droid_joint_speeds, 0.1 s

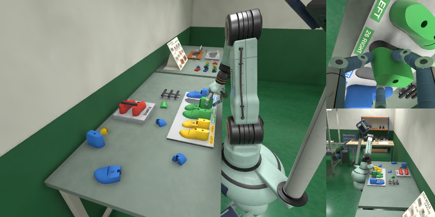R joints 116 12 128 34 48 -105, -119 -364 70, 20 -14 -97, 80 -55 24, 41, tips 0 -24 145, 27 15 146, -27 16 146. Torso joints 120. Base. Camera 425 396 598, -25 -81 -54, -95 30 -1

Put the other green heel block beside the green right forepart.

[-0.02, 0.04, 0.03, 0.04, -0.07, -0.04, 0.81, 0.000, 0.000, 0.000, 0.000, 0.000, 0.000, 0.000, 0.000, 0.000, 0.000, 0.000, 0.000, 0.00]
